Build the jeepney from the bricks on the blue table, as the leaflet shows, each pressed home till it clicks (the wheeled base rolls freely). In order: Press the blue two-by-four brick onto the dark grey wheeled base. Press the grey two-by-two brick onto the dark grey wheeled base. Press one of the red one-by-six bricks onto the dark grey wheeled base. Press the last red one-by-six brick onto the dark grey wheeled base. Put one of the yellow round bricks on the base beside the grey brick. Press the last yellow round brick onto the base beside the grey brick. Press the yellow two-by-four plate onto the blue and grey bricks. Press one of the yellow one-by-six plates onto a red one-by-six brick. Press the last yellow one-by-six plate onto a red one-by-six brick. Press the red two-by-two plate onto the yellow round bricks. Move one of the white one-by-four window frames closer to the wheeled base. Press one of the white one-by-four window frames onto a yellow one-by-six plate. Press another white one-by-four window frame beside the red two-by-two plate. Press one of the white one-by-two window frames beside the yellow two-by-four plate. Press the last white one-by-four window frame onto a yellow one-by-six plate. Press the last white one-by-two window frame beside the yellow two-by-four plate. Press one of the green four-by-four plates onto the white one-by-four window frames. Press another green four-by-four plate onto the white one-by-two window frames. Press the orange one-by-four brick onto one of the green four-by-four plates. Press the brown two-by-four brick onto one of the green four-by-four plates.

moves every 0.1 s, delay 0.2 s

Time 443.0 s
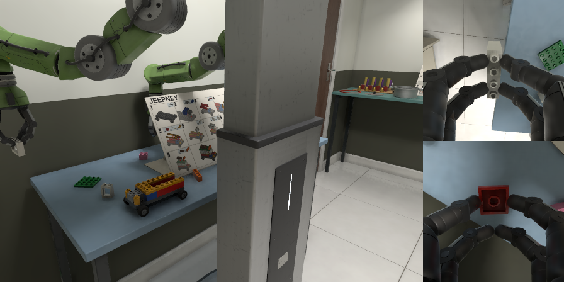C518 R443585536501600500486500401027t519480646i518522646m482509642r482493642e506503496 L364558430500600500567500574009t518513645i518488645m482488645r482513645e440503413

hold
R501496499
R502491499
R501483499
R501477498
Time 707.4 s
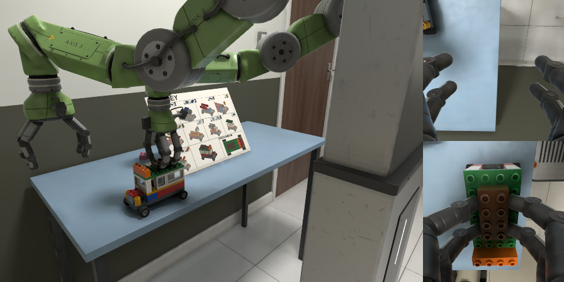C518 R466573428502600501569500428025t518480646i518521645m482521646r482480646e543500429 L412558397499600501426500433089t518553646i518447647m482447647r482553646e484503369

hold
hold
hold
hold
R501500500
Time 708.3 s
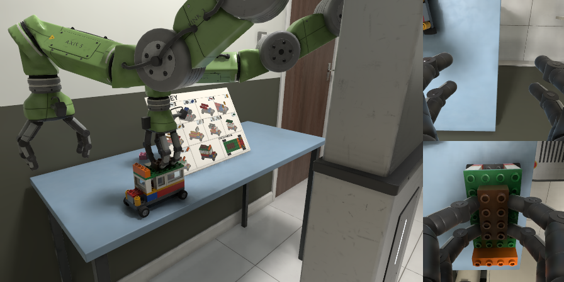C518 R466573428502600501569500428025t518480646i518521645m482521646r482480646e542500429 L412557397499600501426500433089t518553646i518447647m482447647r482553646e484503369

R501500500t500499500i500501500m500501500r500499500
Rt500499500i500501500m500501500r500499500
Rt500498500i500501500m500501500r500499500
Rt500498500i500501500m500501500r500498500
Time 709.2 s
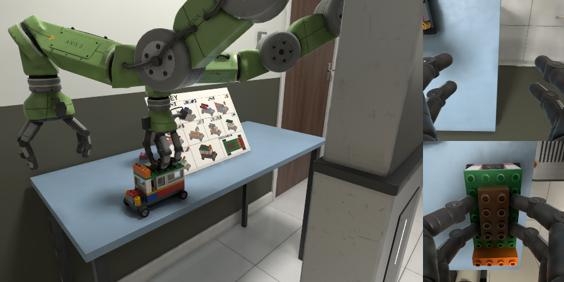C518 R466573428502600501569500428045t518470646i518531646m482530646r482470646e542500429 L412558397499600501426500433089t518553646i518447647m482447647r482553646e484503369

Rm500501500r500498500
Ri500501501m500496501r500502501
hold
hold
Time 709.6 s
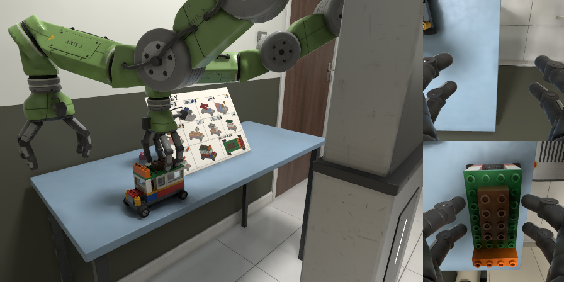C518 R466573428502600501569500428061t518462646i518539646m482542646r482459646e542500429 L412558397499600501426500433089t518553646i518447647m482447647r482553646e484503369

Rt501499501m500499500r500501500
hold
R501498500
R501496500
R501494500
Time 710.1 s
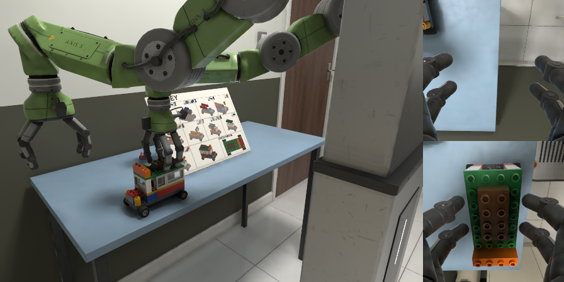C518 R466573428502600501569500428062t519461647i518539647m482539647r482461647e542500429 L412558397499600501426500433089t518553646i518447647m482447647r482553646e484503369

R502491500
R502489500
R501488500e500500500
R501488500
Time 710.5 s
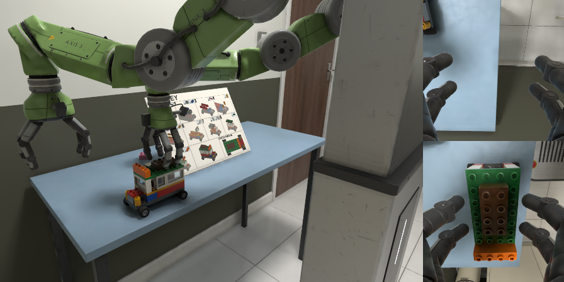C518 R467570428502600501569500428062t519461647i518539647m482539647r482461647e543499429 L412558397499600501426500433089t518553646i518447647m482447647r482553646e484503369

R501488500
R501488500
R501490500
R501493500
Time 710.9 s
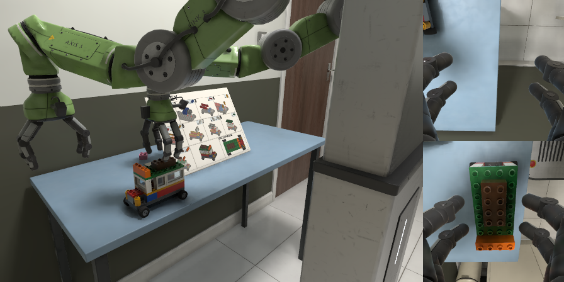C518 R466565428501600501569500428062t519461647i518539647m482539647r482461647e543498429 L412558397499600501426500433089t518553646i518447647m482447647r482553646e484504369

R501495500
hold
hold
hold
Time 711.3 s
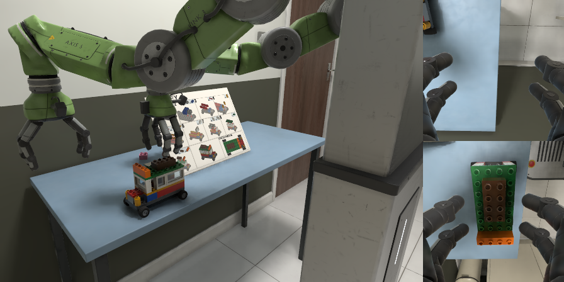C518 R466563428502600501569500428062t519461647i518539647m482539647r482461647e543498429 L412558397499600501426500433089t518553646i518447647m482447647r482553646e484504369

R502498502m500501500r500499500
R504496504t500497500i500503500m500503500r500497500
R506493507
R507491510
R509490513500501500500t500497500i500504500m500504500r500496500
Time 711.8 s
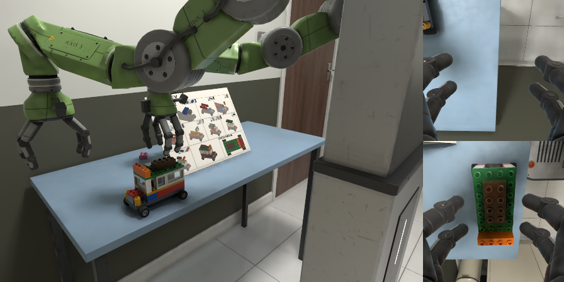C518 R467561430502600501569500428066t519459647i518541647m482541647r482459647e544497429 L412558397499600501426500433089t518553646i518447647m482447647r482553646e484504369

R510489515i500503500m500503500r500497500
R513491517t500495500i500505500m500505500r500495500
R514492518t500497500i500502500m500503500r500497500
R515494520t500495500i500505500m500505500r500495500
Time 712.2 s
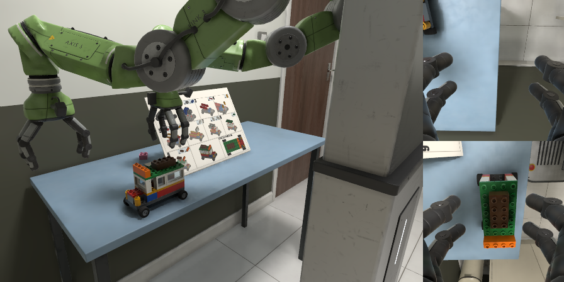C518 R471557436501600501568500427073t519456647i518544647m482544647r482456647e548497431 L412558397499600501426500433089t518553646i518447647m482447647r482553646e484504369

R515496522t500497500i500503500m500503500r500497500
R515497523t500495500i500505500m500505500r500495500
R516498523t500498500m500503500r500497500
R516497523t500496500i500505500m500505500r500495500
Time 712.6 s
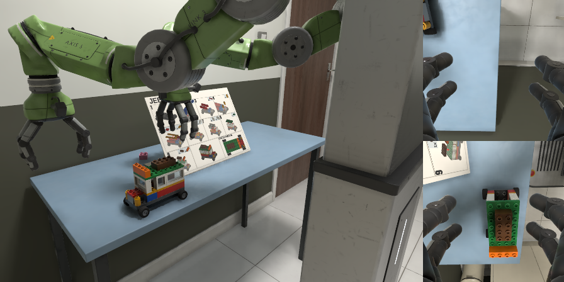C518 R477555445501600501568500427082t519451647i518549647m482549647r482451647e553497433 L412558397499600501426500433089t518553646i518447647m482447647r482553646e484504369

R516497523t500498500i500502500m500502500r500498500
R516498522t500495500i500505500m500505500r500495500
R516498522t500498500i500502500m500502500r500498500
R515497522t500495500i500506500m500505500r500494500
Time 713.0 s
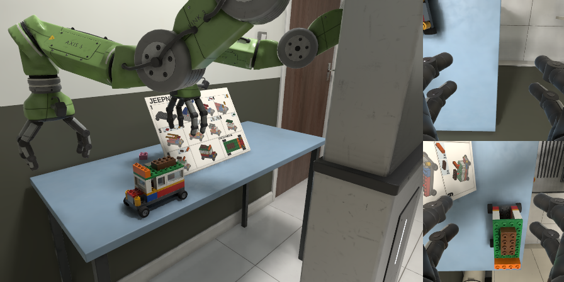C518 R483555455501600501568500427089t519447647i518552647m482553647r482448647e557498434 L412558397499600501426500433089t518553646i518447647m482447647r482553646e484504369

R514497521t500499500i500502500m500502500r500498500
R514497520t500495500i500505500m500505500r500495500
R513497518t500498499i500502499m500502499r500498499
R510498513t500496499i500504499m500504499r500496499
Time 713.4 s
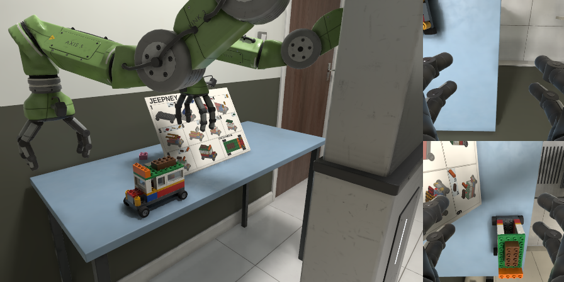C518 R489553464501600501568500427097t519443647i518557647m482557647r482443647e560498435 L412558397499600501426500433089t518553646i518447647m482447647r482553646e484504369

R507499508500501500500r500498500
Ri500502500m500502500r500498500
R502499501
hold
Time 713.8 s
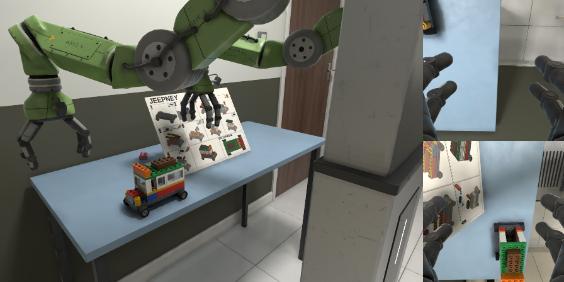C518 R492553468501600500568499427104t519440646i518560646m482560646r482440647e562498436 L412557397499600501426500433089t518553646i518447647m482447647r482553646e484504369

hold
hold
hold
hold
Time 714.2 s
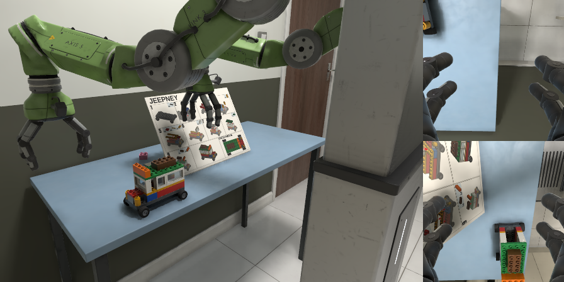C518 R492553468501600501568499427105t519440646i518561647m482560646r482440647e562498436 L412558397499600501426500433089t518553646i518447647m482447647r482553646e484504369

hold
hold
hold
hold
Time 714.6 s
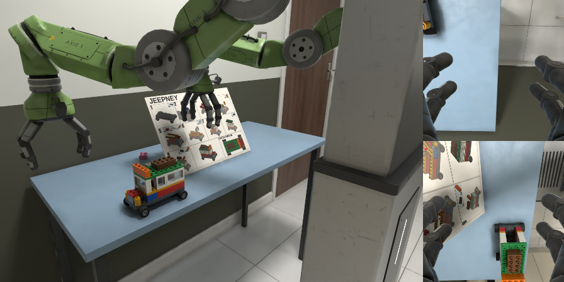C518 R492553468501600501568499427105t519440646i518561647m482560646r482440647e562498436 L412558397499600501426500433089t518553646i518447647m482447647r482553646e484504369

done
